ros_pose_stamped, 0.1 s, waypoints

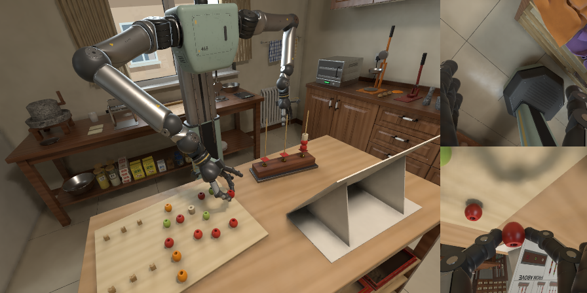R 558 -261 929, 44 33 -84, -60 80 0, 24, tips 0 -22 145, 23 94 136, 0 20 146, -23 90 139. L 207 440 885, 17 2 -99, 49 -87 7, 126, tips 0 76 145, 23 -74 147, 0 -74 147, -23 -74 147. Base. Camera 1011 -546 1431, -75 44 -50, 55 83 -9
right_pose: {position: {x: 0.5575, y: -0.2613, z: 0.9293}, orientation: {x: -0.305, y: 0.909, z: 0.090, w: 0.270}}
right_gripper: {position: 0.0236}
right_thumb: {thumb_x: 0.0000, thumb_y: -0.0217, thumb_z: 0.1451}
right_index: {index_x: 0.0230, index_y: 0.0938, index_z: 0.1365}
right_middle: {middle_x: 0.0000, middle_y: 0.0196, middle_z: 0.1465}
right_ring: {ring_x: -0.0230, ring_y: 0.0896, ring_z: 0.1392}
left_pose: {position: {x: 0.2073, y: 0.4400, z: 0.8854}, orientation: {x: 0.963, y: 0.258, z: 0.083, w: 0.013}}
left_gripper: {position: 0.1261}
left_thumb: {thumb_x: 0.0000, thumb_y: 0.0757, thumb_z: 0.1449}
left_index: {index_x: 0.0230, index_y: -0.0741, index_z: 0.1465}
left_middle: {middle_x: 0.0000, middle_y: -0.0741, middle_z: 0.1465}
left_ring: {ring_x: -0.0230, ring_y: -0.0741, ring_z: 0.1465}
base: {forward: 0.0000, left: 0.0000, turn_left: 0.000}

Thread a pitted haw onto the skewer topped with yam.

right_pose: {position: {x: 0.5732, y: -0.1743, z: 1.0210}, orientation: {x: -0.306, y: 0.909, z: 0.090, w: 0.268}}
right_gripper: {position: 0.0086}
right_thumb: {thumb_x: 0.0000, thumb_y: -0.0174, thumb_z: 0.1441}
right_index: {index_x: 0.0230, index_y: 0.0907, index_z: 0.1380}
right_middle: {middle_x: 0.0000, middle_y: 0.0142, middle_z: 0.1453}
right_ring: {ring_x: -0.0230, ring_y: 0.0865, ring_z: 0.1411}
left_pose: {position: {x: 0.2075, y: 0.4403, z: 0.8854}, orientation: {x: 0.963, y: 0.258, z: 0.083, w: 0.013}}
base: {forward: -0.0001, left: -0.0004, turn_left: 0.000}
